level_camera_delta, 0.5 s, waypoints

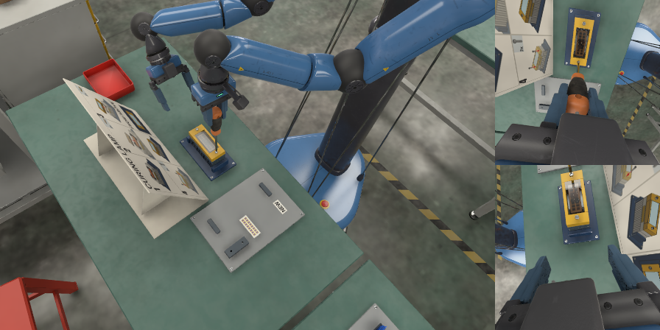R -163 872 703, 37 82 -44, -76 1 -65, 92. L -45 745 548, -1 100 -1, 81 1 58, 31. Base. Camera 1824, 5 88 48, 100 -5 0

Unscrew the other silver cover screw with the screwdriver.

R500500500 L499503500500500500470 B500500500
